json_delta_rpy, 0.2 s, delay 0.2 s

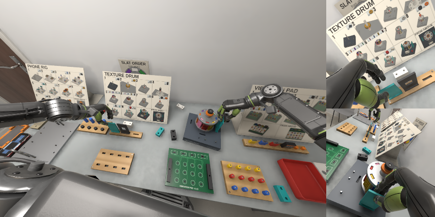R 510 -205 133, -18 11 -98, 15 99 9, 0, tips 17 38 124, 24 52 126, 6 52 125, -11 43 56, -22 42 51. L 347 383 140, 1 -15 -99, -99 -11 1, 25, tips 15 -27 124, 24 -67 125, 6 -67 125, -10 -40 66, -21 -39 60. Base. Camera 97 20 609, 64 16 -75, 25 -97 0

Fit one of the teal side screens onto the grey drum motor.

{"right": {"position": {"x": -0.4, "y": 0.2, "z": 3.4}, "thumb": {"thumb_x": -0.3, "thumb_y": -1.2, "thumb_z": 0.0}, "index": {"index_x": -0.7, "index_y": 1.0, "index_z": 0.1}}}
